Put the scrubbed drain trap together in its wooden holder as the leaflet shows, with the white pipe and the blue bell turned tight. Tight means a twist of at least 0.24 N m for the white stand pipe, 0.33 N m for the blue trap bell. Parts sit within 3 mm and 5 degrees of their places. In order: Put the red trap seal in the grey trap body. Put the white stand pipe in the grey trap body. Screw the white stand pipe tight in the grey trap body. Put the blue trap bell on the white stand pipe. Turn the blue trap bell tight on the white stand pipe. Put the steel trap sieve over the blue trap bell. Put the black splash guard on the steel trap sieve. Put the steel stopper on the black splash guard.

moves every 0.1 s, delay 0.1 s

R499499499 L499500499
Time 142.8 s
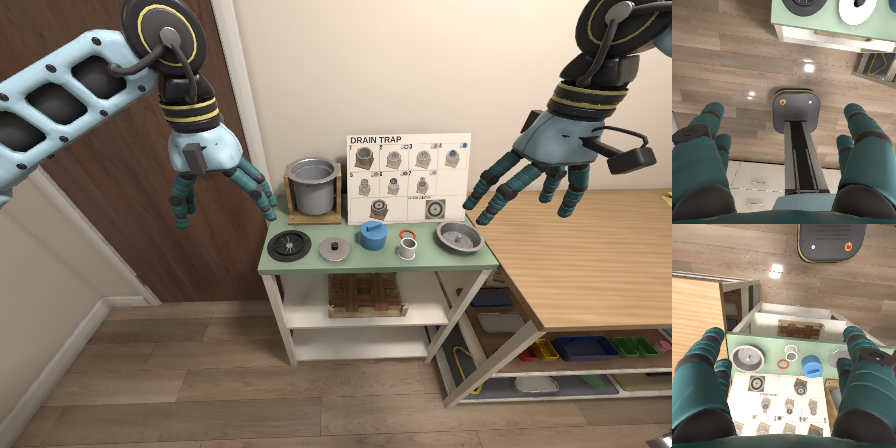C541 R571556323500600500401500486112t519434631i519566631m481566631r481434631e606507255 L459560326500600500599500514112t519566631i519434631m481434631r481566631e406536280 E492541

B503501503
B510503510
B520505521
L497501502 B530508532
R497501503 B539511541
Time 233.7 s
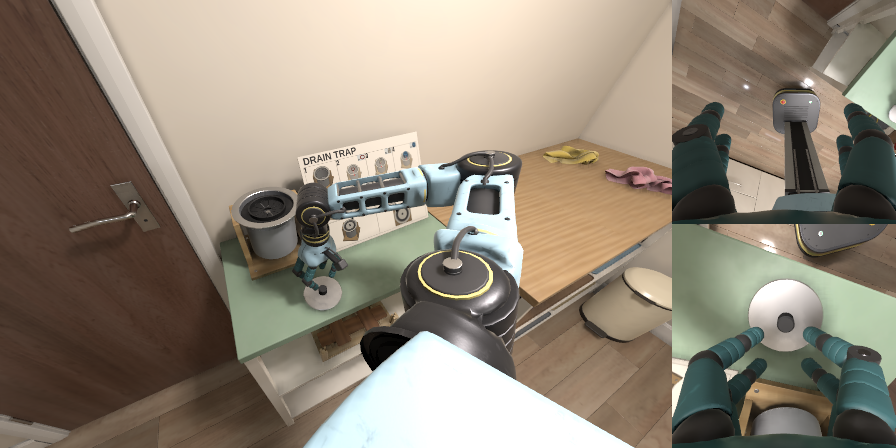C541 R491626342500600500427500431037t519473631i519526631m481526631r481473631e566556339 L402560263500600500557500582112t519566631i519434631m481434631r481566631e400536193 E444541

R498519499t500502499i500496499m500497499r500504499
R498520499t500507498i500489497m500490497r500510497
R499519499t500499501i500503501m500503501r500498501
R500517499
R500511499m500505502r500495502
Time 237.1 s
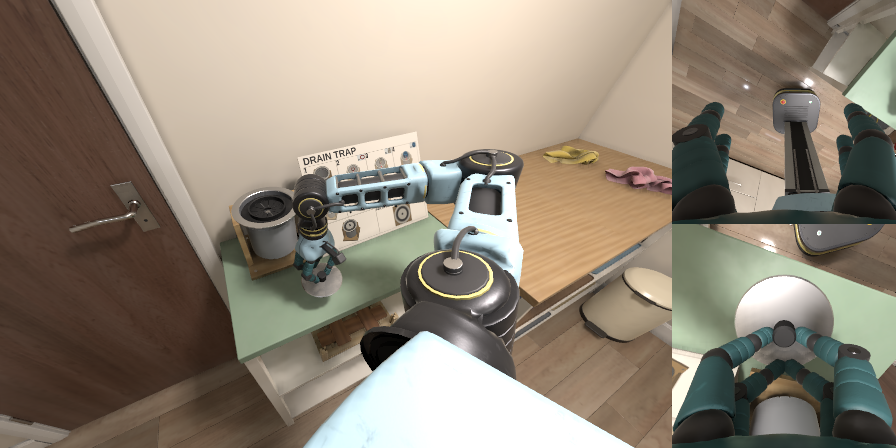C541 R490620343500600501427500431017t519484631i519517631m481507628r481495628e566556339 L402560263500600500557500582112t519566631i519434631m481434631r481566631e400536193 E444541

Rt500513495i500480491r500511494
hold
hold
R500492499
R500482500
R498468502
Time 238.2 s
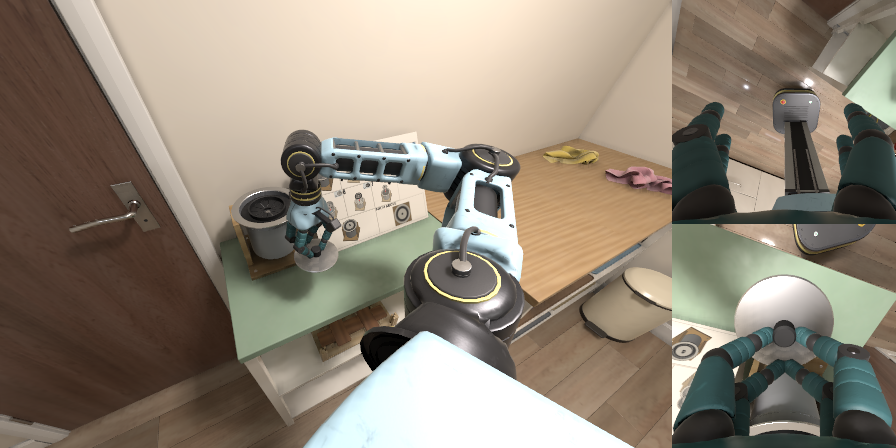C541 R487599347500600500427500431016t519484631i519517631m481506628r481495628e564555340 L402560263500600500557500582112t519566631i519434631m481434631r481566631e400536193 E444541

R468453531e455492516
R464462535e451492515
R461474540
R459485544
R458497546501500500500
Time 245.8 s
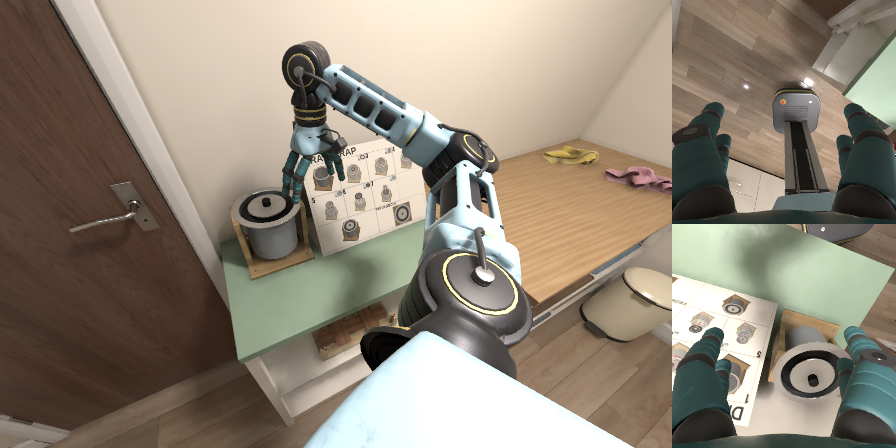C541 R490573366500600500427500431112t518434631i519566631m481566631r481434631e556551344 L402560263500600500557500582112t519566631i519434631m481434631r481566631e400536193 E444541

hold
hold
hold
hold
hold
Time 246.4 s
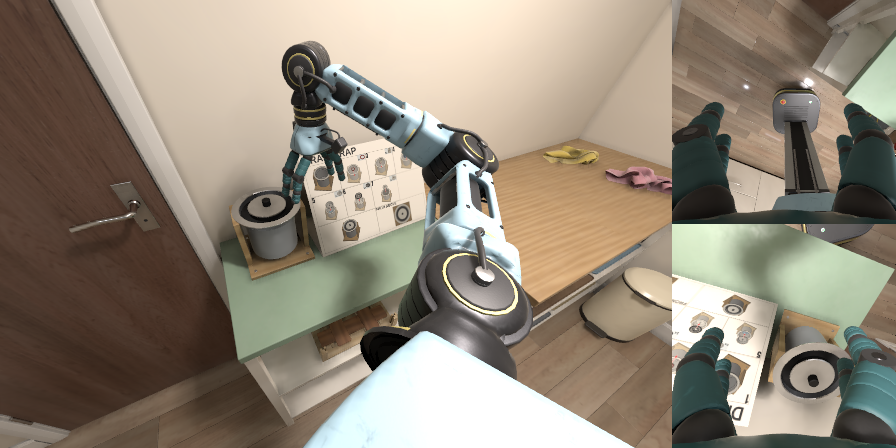C541 R490573366500600500427500431112t518434631i519566631m481566631r481434631e555551344 L402560263500600500557500582112t519566631i519434631m481434631r481566631e400536193 E444541

done
